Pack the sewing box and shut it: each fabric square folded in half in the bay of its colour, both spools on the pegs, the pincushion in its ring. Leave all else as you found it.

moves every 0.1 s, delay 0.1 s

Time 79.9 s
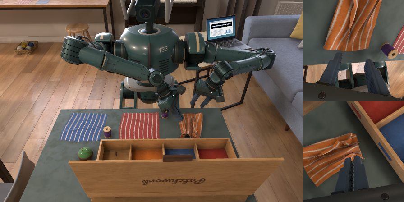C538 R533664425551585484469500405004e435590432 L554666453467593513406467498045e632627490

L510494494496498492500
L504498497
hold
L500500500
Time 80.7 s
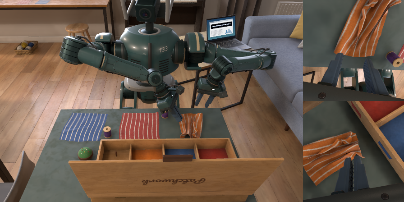C538 R531665426552584483470500405004e434590432 L557665449477597507403477497033e631626488

R486513506499498497500e486505500 L495511487495499497495
R491517507499498498500e494505499 L495513486496499497500
R497520508500499499500 L494515486497499496500
R500522508 L492517487498500495500
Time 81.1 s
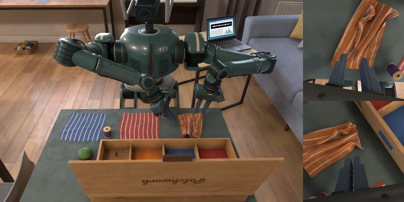C538 R526671428555582484472500404004e429592432 L555670444481598501402481497024e630628482

R500523507 L491519489499500495500e492505478
R499521505 L492521492500500495500
R500517504 L494521494500500496500
R500510502 L496519497
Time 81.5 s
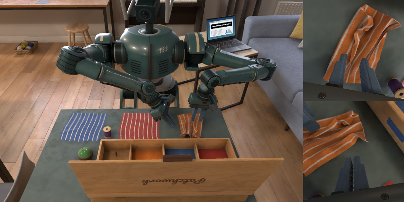C538 R526680431555582484472500404004e431598429 L552678440488599500401488497024e626630473

R500504501 L499517499
L500515500
L500513501
L500508500
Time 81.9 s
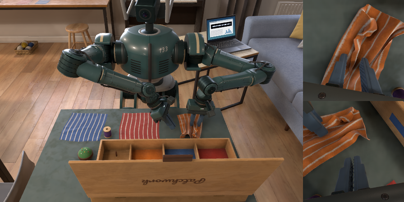C538 R526681431555582484472500404004e431600428 L551685439489599500401489497024e625633471

hold
L500500500
hold
L500500500500500500490
L500500500500500500490
L500500500500500500490
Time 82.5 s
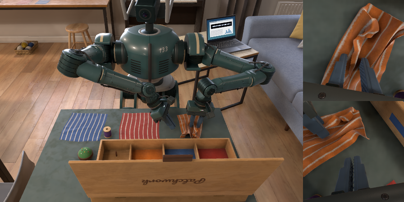C538 R526681431555582484472500404004e431600428 L551687439489599500401489497023e625634471

L500500500500500500493
L500500500500500500493
hold
hold
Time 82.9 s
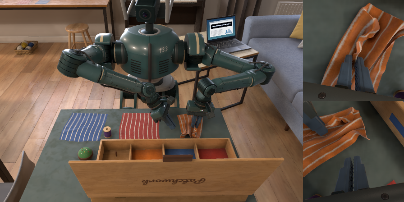C538 R526681431555582484472500404004e431600428 L551687439489599500401489497008e625634471

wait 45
L501497500500500502500
R501500500 L502494499500500505500
R505500501 L503492499500500507500
R510500503 L504491500500500507500
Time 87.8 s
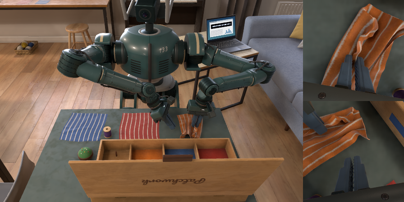C538 R526681431555582484472500404004e431600428 L552685439486599500401486497008e626633474

R514499503 L506491500500500508500
R516499504 L508492501500500509500
R515500503 L509493500500500510500
R514501503 L509493500500500509500
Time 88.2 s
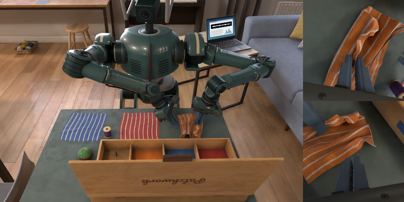C538 R532681433555582484472500404004e437601427 L554682439475597500403475497008e629631482

R511505503 L509495500500500508500
R509510502 L509496500499500507500
R506512501 L509497500499500506500
R503512501 L507497500500500504500
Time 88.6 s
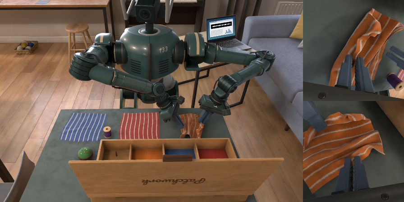C538 R537683434555582484472500404004e442603427 L558679439463593499407463497008e632629492

R501507500 L504499500500500502500
R500503500 L501500500500500501500
hold
hold
